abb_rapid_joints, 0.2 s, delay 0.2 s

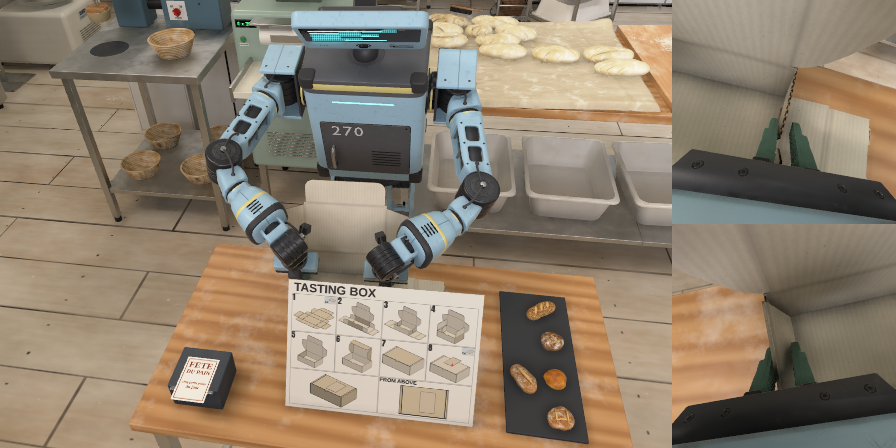R joints 99 20 -101 71 -74 90 -133, 468 -127 50, -45 -1 -89, -4 100 1, 21. L joints 86 16 -79 66 92 -104 52, 459 105 46, -52 -2 -85, -4 100 0, 17. Torso joints 460. Base. Camera 1544 196 1164, -75 -15 -64, -17 98 -4
T_ROB_R: MoveAbsJ [98.9,20.0,-101.2,70.6,-74.4,90.3,-133.4], vmax, fine, tool0;
T_ROB_R: g_MoveTo 20.6;
T_ROB_L: MoveAbsJ [85.6,16.4,-79.2,65.7,92.0,-103.8,52.2], vmax, fine, tool0;
T_ROB_L: g_MoveTo 17.1;
Set_torso [459.6];
Set_base [0.0,0.0,0.0];

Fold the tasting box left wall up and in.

T_ROB_R: MoveAbsJ [99.6,17.9,-104.0,69.7,-76.6,92.3,-129.9], vmax, fine, tool0;
T_ROB_R: g_MoveTo 9.6;
T_ROB_L: MoveAbsJ [92.0,20.5,-78.2,76.1,88.5,-101.1,57.9], vmax, fine, tool0;
T_ROB_L: g_MoveTo 45.3;
Set_base [0.0,-0.1,0.0];
